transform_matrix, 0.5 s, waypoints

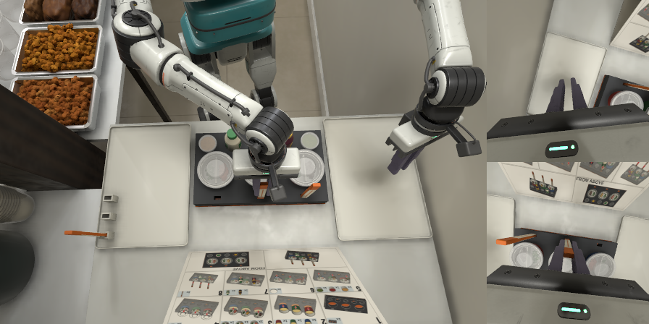R 647 -92 150, 17 -5 -98, -27 -96 0, 17. L 694 240 167, 26 4 -97, 15 -99 0, 16. Camera 762 -165 807, -29 7 -96, 30 95 -2
right matrix: 0.947 -0.274 0.168 0.647 -0.269 -0.962 -0.050 -0.092 0.175 0.002 -0.985 0.150; gripper: 0.017
left matrix: 0.954 0.153 0.257 0.694 0.148 -0.988 0.039 0.240 0.260 0.001 -0.965 0.167; gripper: 0.016

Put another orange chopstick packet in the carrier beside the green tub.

right matrix: 0.947 -0.274 0.167 0.647 -0.270 -0.962 -0.048 -0.092 0.174 0.001 -0.985 0.136; gripper: 0.032
left matrix: 0.954 0.153 0.258 0.694 0.148 -0.988 0.039 0.240 0.260 0.001 -0.965 0.167
